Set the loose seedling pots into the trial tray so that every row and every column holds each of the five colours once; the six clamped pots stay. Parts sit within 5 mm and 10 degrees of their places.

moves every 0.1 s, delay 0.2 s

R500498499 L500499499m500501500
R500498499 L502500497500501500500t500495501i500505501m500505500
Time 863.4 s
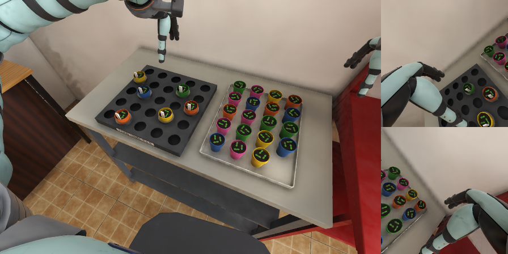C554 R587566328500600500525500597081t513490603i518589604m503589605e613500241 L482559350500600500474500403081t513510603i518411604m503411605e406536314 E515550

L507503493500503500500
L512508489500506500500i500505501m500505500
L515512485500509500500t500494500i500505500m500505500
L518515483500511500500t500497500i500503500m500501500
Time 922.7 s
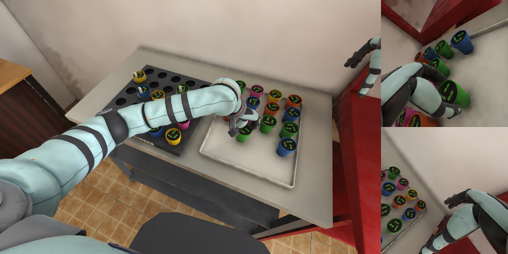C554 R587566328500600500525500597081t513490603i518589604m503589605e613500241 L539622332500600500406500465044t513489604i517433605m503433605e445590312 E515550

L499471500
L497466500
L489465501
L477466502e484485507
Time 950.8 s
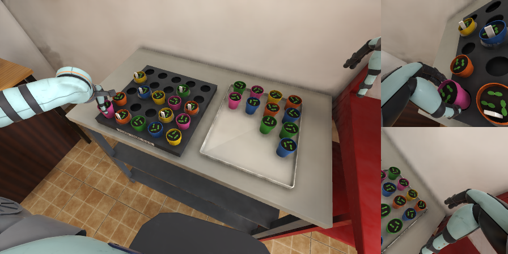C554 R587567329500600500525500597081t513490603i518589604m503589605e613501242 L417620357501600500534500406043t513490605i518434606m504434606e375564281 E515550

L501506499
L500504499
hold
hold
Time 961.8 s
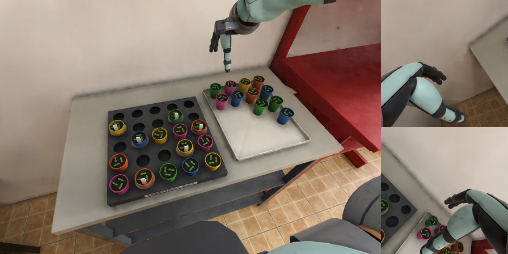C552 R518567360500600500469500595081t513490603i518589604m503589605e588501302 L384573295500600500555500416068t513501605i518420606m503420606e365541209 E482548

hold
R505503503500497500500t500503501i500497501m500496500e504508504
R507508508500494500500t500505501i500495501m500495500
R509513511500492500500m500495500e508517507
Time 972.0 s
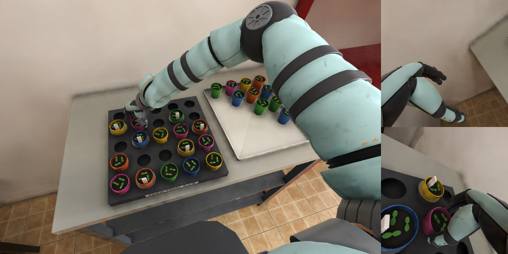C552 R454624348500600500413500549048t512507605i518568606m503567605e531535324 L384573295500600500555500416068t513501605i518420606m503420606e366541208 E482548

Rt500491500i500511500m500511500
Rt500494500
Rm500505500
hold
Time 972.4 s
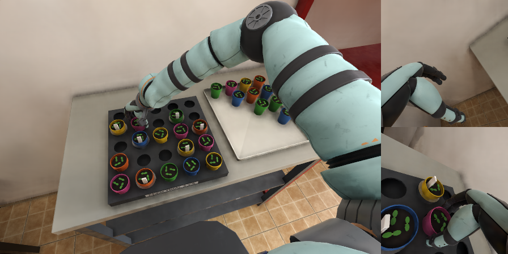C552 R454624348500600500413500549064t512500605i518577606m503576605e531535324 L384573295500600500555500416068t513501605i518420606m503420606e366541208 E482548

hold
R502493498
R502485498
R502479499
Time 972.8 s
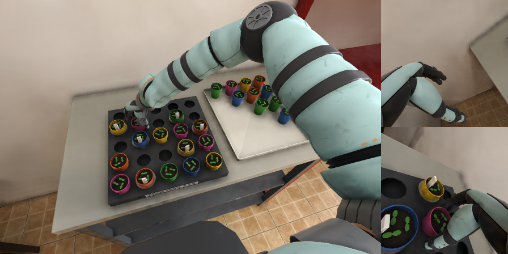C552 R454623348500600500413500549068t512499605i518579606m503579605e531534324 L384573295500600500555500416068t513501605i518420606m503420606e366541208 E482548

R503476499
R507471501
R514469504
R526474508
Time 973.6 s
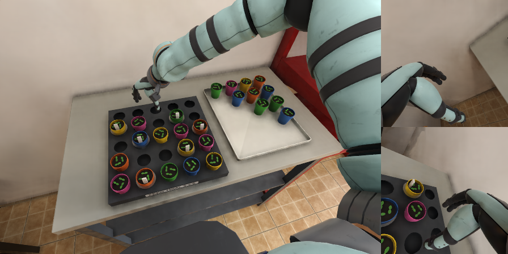C552 R469604355499600500413499549068t512499605i518579606m503579605e548519323 L384573295500600500555500416068t513501605i518420606m503420606e366541208 E482548

R548499516
R546499517
R545500518
R546499517e535513494
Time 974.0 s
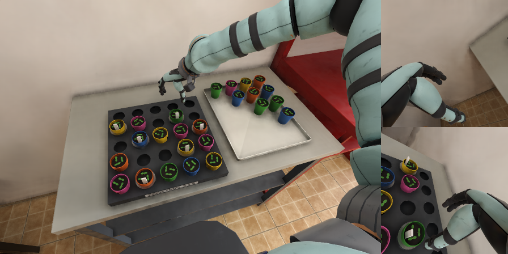C552 R489604363500600500413500549068t512499605i518579606m503579605e567524323 L384573295500600500555500416068t513501605i518420606m503420606e366540208 E482548

R547498516
R546498517
R545500517
R544500517
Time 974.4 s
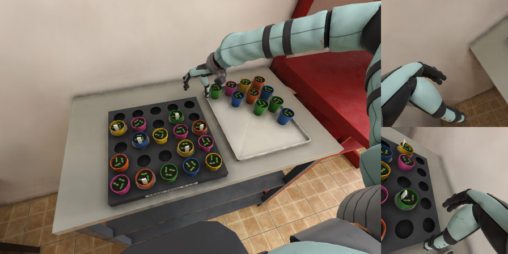C552 R509605371500600500413500549068t512499605i518579606m503579605e583531319 L384574295500600500555500416068t513501605i518420606m503420606e365541208 E482548

R544499517
R542498516
R540499514e511507495
R538502513
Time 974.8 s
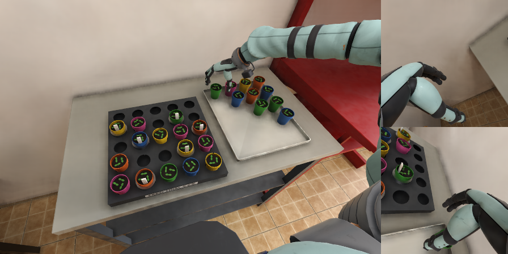C552 R529605379500600500413500548068t512499605i518579606m503579605e592537315 L384574295500600500555500416068t513501605i518420606m503420606e365541208 E482548

R534505512
R529510511
R524517508
R516520506
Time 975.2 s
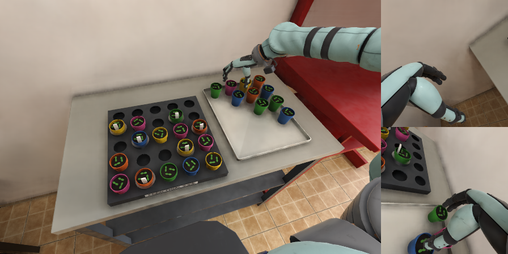C552 R544607385499600500413500548068t512499605i518579606m503579605e596540313 L384573295500600500555500416068t513501605i518420606m503420606e365541208 E482548

R510521504
R505521501e498520502
R502519499
R501516498
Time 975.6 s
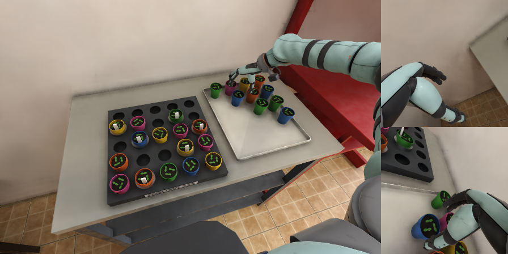C552 R549617387500600500413500549068t512499605i518579606m503579605e595548314 L384573295500600500555500416068t513501605i518420606m503420606e365541208 E482548

R501513499
R500509499
R499506499
hold
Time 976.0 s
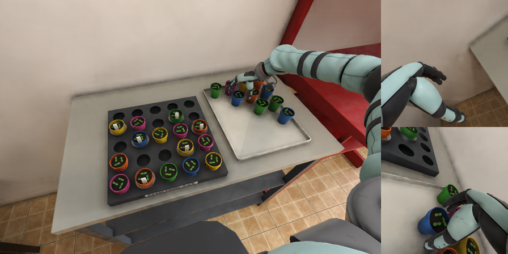C552 R549624387500600500413500549068t512499605i518579606m503579605e595553315 L384573295500600500555500416068t513501605i518420606m503420606e365541208 E482548

hold
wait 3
R499498499
hold
hold
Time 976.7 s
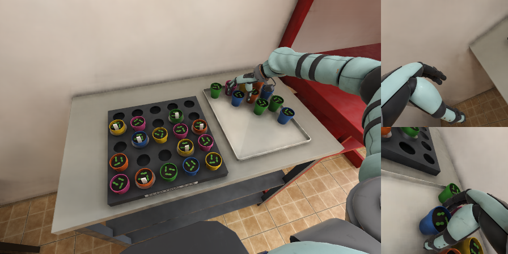C552 R549625387500600500413500549068t512499605i518579606m503579605e594553315 L384573295500600500555500416068t513501605i518420606m503420606e365541208 E482548

hold
Rt500503500i500497500m500495500
hold
Rt500503500i500497500m500495500
Rt500503500i500497500m500495500
Ri500497500m500495500
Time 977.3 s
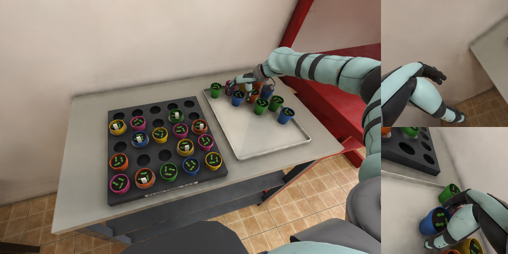C552 R549625387500600500413500549061t512502605i518577606m503575605e594553315 L384573295500600500555500416068t513501605i518420606m503420606e365541208 E482548

Rt500503500i500497500m500495500
Rt500503500i500497500m500495500
Ri500497500m500495500
Rt500503500i500497500m500495500
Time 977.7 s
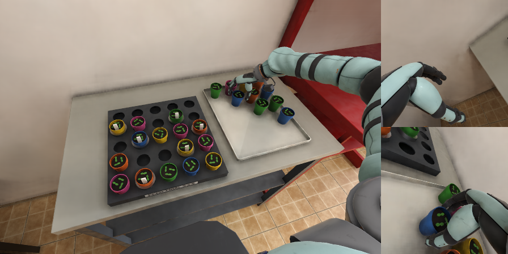C552 R549625387500600500413500549054t512505605i518573606m503569605e594553315 L384573295500600500555500416068t513501605i518420606m503420606e365541208 E482548

Rt500503500i500497500m500495500
Ri500496500m500494500
Rt500498500i500496500m500500499
Ri500496500
Ri500495500
Ri500495499
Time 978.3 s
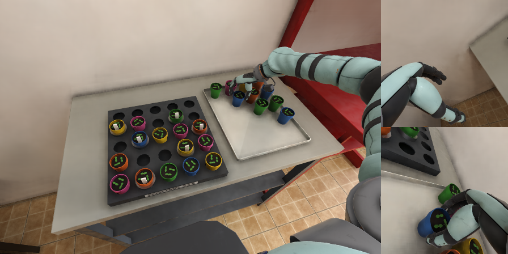C552 R549625387500600500413500549048t513505605i518567606m503565605e594553315 L384573295500600500555500416068t513501605i518420606m503420606e365541208 E482548

Rt500499500i500494500
Rt500502500i500498500
R500495499t501509500i500496499m500498500
R500489499t501515499i500494498m500496499
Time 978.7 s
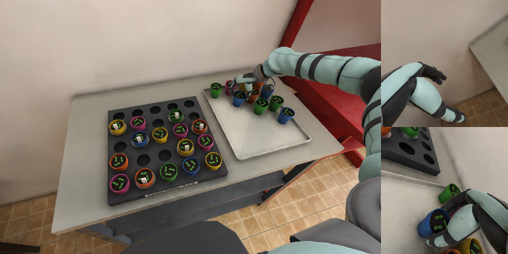C552 R549625387500600500413500549048t512503605i518563606m503565605e594553315 L384573295500600500555500416068t513501605i518420606m503420606e365541208 E482548

R500481499t501515499i500492498
R501475498t501514499i499490499m500496500
R499470498i499489498m501495500
R496465499
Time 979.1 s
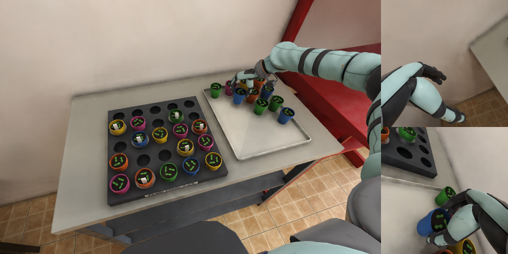C552 R549618387500600500413500549044t513507605i518564605m503564604e596549314 L384573295500600500555500416068t513501605i518420606m503420606e365541208 E482548

R487464497
R473466494
R462474491
R455485489
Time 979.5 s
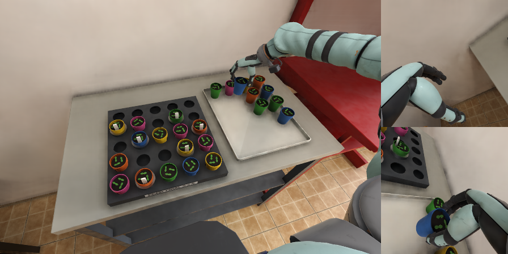C552 R542603386500600500413500549044t513507605i518563605m504563605e596542313 L384573295500600500555500416068t513501605i518420606m503420606e365541208 E482548

R452493489e481491511
R451496488
R451497488
R452498488
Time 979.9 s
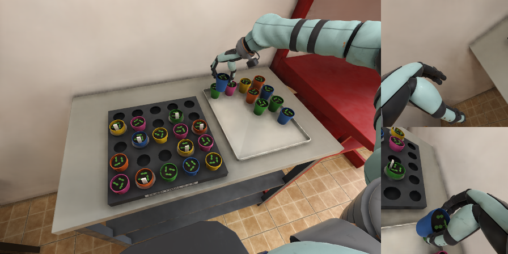C552 R522600382500600500413500549044t513507605i518563605m504563605e589538318 L384573295500600500555500416068t513501605i518420606m503420606e365541208 E482548

R452497488
R451497488e467492512
R451497488
R452498488
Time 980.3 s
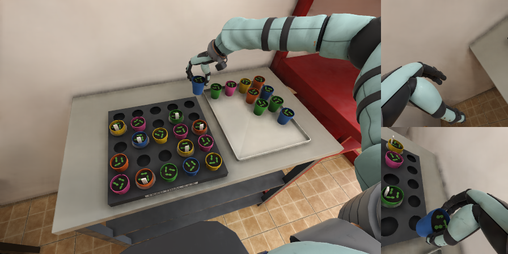C552 R499599376500600500413500549044t513507605i518563605m504563605e576535323 L384573295500600500555500416068t513501605i518420606m503420606e365541208 E482548

R452498488
R453497487
R453498487
R453499487e457497501
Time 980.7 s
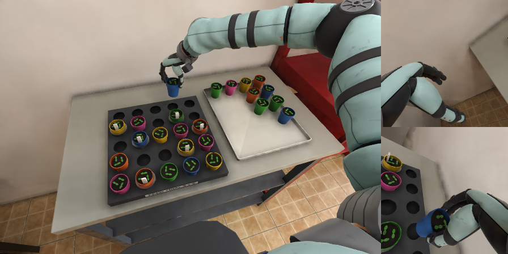C552 R478599371500600500413500549044t513507605i518563605m504563605e560533326 L384573295500600500555500416068t513501605i518420606m503420606e366540208 E482548

R454499488
R456498488
R459499489
R461498491
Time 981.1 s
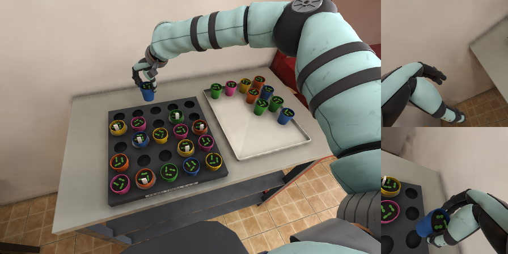C552 R457600366500600499413501549044t513507605i518563605m504563605e541533326 L384574295500600500555500416068t513501605i518420606m503420606e366541208 E482548

R465501492
R468505492
R473510493
R478516495
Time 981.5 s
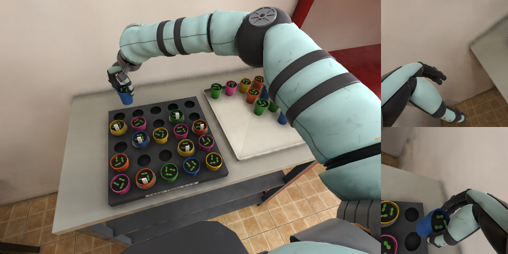C552 R440601362500600499413501549044t513507605i518563605m504563605e526538323 L384573295500600500555500416068t513501605i518420606m503420606e366541208 E482548

R485521496
R492523497
R497522498
R501520499
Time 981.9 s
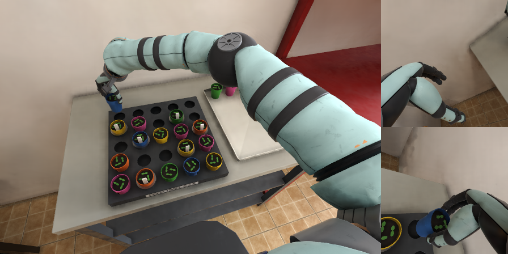C552 R432610361500600500413500549044t513507605i518563605m504563605e517547319 L384573295500600500555500416068t513501605i518420606m503420606e366541208 E482548

R502518499
R502516499e493512495
R502513499
R502510499
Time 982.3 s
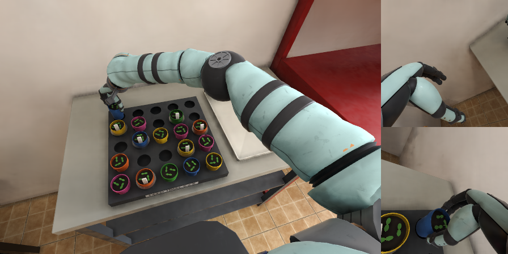C552 R431619361500600500413500549044t513507605i518563605m504563605e515553318 L384574295500600500555500416068t513501605i518420606m503420606e366541208 E482548

R501511498t501514499i500491499m500495498
R501508499
R502505498
R502501498t501513498i500491498m500492498
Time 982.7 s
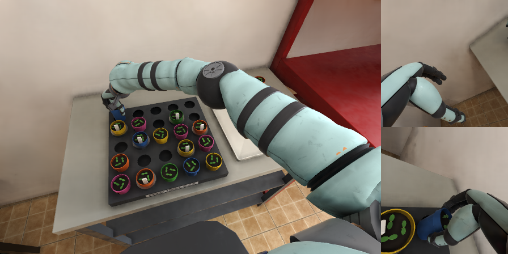C552 R431624361500600500413500549038t512510604i518559605m503562605e513557317 L384574295500600500555500416068t513501605i518420606m503420606e366541209 E482548

hold
hold
hold
hold
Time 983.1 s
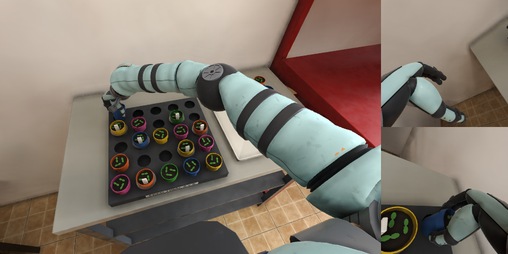C552 R431625361500600500413500549036t512511604i518558605m503561604e513557316 L384574295500600500555500416068t513501605i518420606m503420606e366541208 E482548

Rt502514499i499492499
R504498498
hold
hold
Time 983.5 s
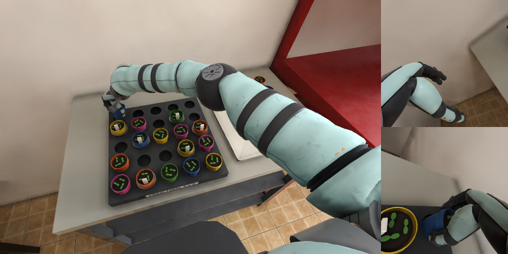C552 R432625361500600500413500549036t513511604i518558605m503561604e514557317 L384574295500600500555500416068t513501605i518420606m503420606e366541208 E482548

hold
R502495498
R502492498
R501492498503500498500
R500495497506500497500
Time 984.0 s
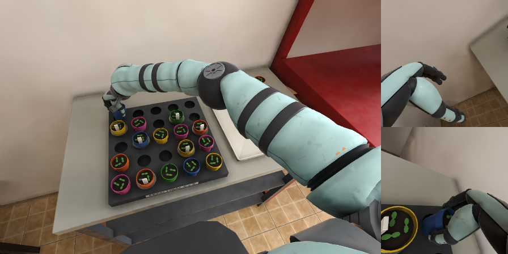C552 R432624361500600500413500549036t513511605i518558606m503561604e514556317 L384574295500600500555500416068t513501605i518420606m503420606e366541208 E482548

R498497496507500497500
R498497497507500496500
R499497497507500496500
R499497497507500497500
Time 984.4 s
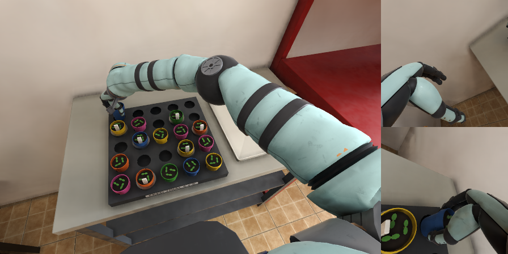C552 R431623360504600509413499549036t513510605i518558606m503561604e512552316 L384574295500600500555500416068t513501605i518420606m503420606e366541208 E482548

R500497498
hold
hold
R502500499
